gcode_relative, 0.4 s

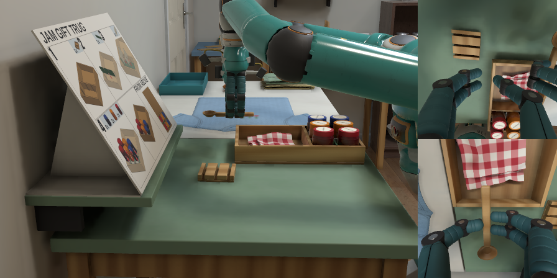R 530 -191 88, 1 0 -100, -5 100 0, 9, tips 0 -14 129, 12 12 130, -12 11 131. L 519 -58 140, -1 0 -100, -1 -100 0, 18, tips 0 18 146, 12 -17 146, -12 -17 146. Base. Camera 505 1112 427, 6 -95 -29, -100 -6 -1

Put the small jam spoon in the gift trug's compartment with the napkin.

T1 G91 G1 X-85.0 Y15.1 Z-18.6 A0.0 B0.0 C0.0 S0.0
T1 M100 (thumb) 0.0 1.3 0.5
T1 M100 (index) 0.0 -1.5 -0.5
T1 M100 (middle) 0.0 -1.1 0.6
